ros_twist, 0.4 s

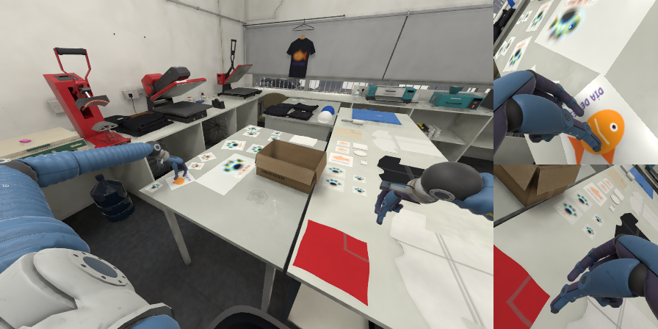R 619 -159 202, -9 9 -99, 99 9 -8, 17, tips 17 18 144, 15 67 142, 6 33 80, -9 31 70. L 588 820 30, -4 2 -100, -93 36 4, 21, tips 16 -16 145, 15 -68 142, 6 -35 80, -9 -32 70. Camera 77 47 649, 73 41 -54, 49 -87 0

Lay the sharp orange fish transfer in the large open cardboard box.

right_twist: {linear: {x: 0.000, y: -0.001, z: 0.000}, angular: {x: 0.00, y: 0.00, z: 0.00}}
right_gripper: {position: 0.018}
right_thumb: {thumb_x: 0.000, thumb_y: 0.000, thumb_z: 0.000}
right_index: {index_x: 0.000, index_y: 0.000, index_z: 0.000}
right_middle: {middle_x: 0.000, middle_y: 0.000, middle_z: 0.000}
right_ring: {ring_x: 0.000, ring_y: 0.000, ring_z: 0.000}
left_twist: {linear: {x: 0.003, y: 0.000, z: -0.038}, angular: {x: -0.01, y: 0.00, z: -0.01}}
left_gripper: {position: 0.027}
left_thumb: {thumb_x: 0.000, thumb_y: 0.003, thumb_z: 0.001}
left_index: {index_x: 0.000, index_y: 0.000, index_z: 0.000}
left_middle: {middle_x: 0.000, middle_y: 0.000, middle_z: 0.000}
left_ring: {ring_x: 0.000, ring_y: 0.000, ring_z: 0.000}
